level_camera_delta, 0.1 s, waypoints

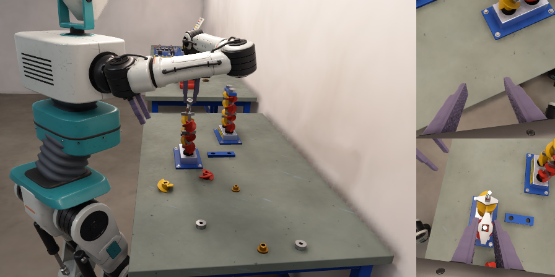R -54 356 1311, -6 91 42, 99 0 14, 25. L -262 510 1500, 42 90 -6, -14 0 -99, 67. Base. Camera 629, 2 37 93, 100 -5 0

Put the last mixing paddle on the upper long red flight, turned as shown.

R500522500500500500489 L501500500500498500500 B500500500
